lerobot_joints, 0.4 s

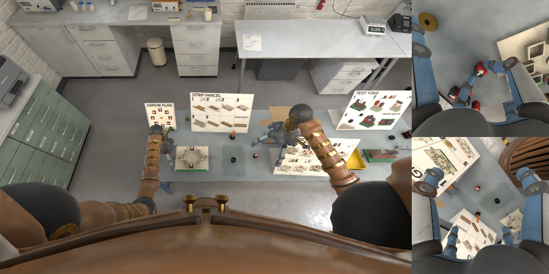R joints -83 -41 72 123 40 -104 -63, 461 -365 296, 0 0 -100, 0 100 0, 195, tips 0 -110 179, 109 0 179, 0 109 179, -109 0 179. L joints -15 0 19 83 0 -82 109, 529 268 34, 0 0 -100, 39 -92 0, 31, tips 0 25 178, 143 0 160, 0 -25 179, -144 0 159. Torso joints 741. Base. Head 0 63. Camera 98 -2 1105, 45 0 -89, 0 -100 0
{"right_j1.pos": -82.7, "right_j2.pos": -41.2, "right_j3.pos": 71.9, "right_j4.pos": 122.8, "right_j5.pos": 40.1, "right_j6.pos": -103.6, "right_j7.pos": -62.6, "right_grip.pos": 100, "right_thumb_x.pos": 0.0, "right_thumb_y.pos": -109.6, "right_thumb_z.pos": 178.9, "right_index_x.pos": 109.4, "right_index_y.pos": -0.1, "right_index_z.pos": 179.0, "right_middle_x.pos": 0.0, "right_middle_y.pos": 109.4, "right_middle_z.pos": 179.0, "right_ring_x.pos": -109.4, "right_ring_y.pos": -0.1, "right_ring_z.pos": 179.0, "left_j1.pos": -15.2, "left_j2.pos": 0.1, "left_j3.pos": 18.8, "left_j4.pos": 82.5, "left_j5.pos": 0.0, "left_j6.pos": -82.3, "left_j7.pos": 109.1, "left_grip.pos": 16, "left_thumb_x.pos": 0.0, "left_thumb_y.pos": 25.1, "left_thumb_z.pos": 178.4, "left_index_x.pos": 143.2, "left_index_y.pos": 0.1, "left_index_z.pos": 160.1, "left_middle_x.pos": -0.3, "left_middle_y.pos": -25.2, "left_middle_z.pos": 179.3, "left_ring_x.pos": -144.0, "left_ring_y.pos": 0.0, "left_ring_z.pos": 159.5, "t1.pos": 741.4, "forward.pos": 0.0, "left.pos": 0.0, "turn_left.pos": 0.0, "pan.pos": -0.1, "tilt.pos": 63.0}

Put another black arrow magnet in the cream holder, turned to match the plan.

{"right_j1.pos": -82.7, "right_j2.pos": -41.2, "right_j3.pos": 71.9, "right_j4.pos": 122.8, "right_j5.pos": 40.1, "right_j6.pos": -103.6, "right_j7.pos": -62.6, "right_grip.pos": 100, "right_thumb_x.pos": 0.0, "right_thumb_y.pos": -109.6, "right_thumb_z.pos": 178.9, "right_index_x.pos": 109.3, "right_index_y.pos": -0.1, "right_index_z.pos": 179.0, "right_middle_x.pos": 0.0, "right_middle_y.pos": 109.3, "right_middle_z.pos": 179.0, "right_ring_x.pos": -109.3, "right_ring_y.pos": -0.1, "right_ring_z.pos": 179.0, "left_j1.pos": -15.2, "left_j2.pos": 0.1, "left_j3.pos": 18.8, "left_j4.pos": 82.5, "left_j5.pos": 0.0, "left_j6.pos": -82.3, "left_j7.pos": 109.1, "left_grip.pos": 4, "left_thumb_x.pos": 0.0, "left_thumb_y.pos": 14.2, "left_thumb_z.pos": 175.9, "left_index_x.pos": 144.7, "left_index_y.pos": 0.1, "left_index_z.pos": 158.5, "left_middle_x.pos": -0.3, "left_middle_y.pos": -10.4, "left_middle_z.pos": 174.0, "left_ring_x.pos": -144.7, "left_ring_y.pos": 0.0, "left_ring_z.pos": 158.2, "t1.pos": 741.4, "forward.pos": 0.0, "left.pos": -0.1, "turn_left.pos": 0.0, "pan.pos": -0.1, "tilt.pos": 63.0}
